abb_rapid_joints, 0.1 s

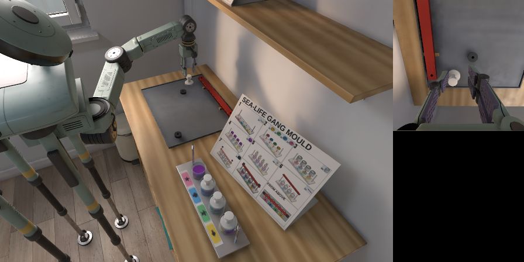R joints -69 104 80 69 80 105 86, 731 327 128, 0 -1 -100, -100 -1 0, 42. Torso joints 616. Base. Camera 308 -754 853, 27 64 -72, 92 -40 -1
MoveAbsJ [-68.9,104.0,79.6,69.3,79.8,104.7,86.2], vmax, fine, tool0;
g_MoveTo 42.2;
Set_torso [616.3];
Set_base [0.0,0.0,0.0];

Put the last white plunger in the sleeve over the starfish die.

MoveAbsJ [-67.1,102.2,82.0,62.4,82.8,102.5,92.2], vmax, fine, tool0;
Set_base [0.1,0.0,0.0];
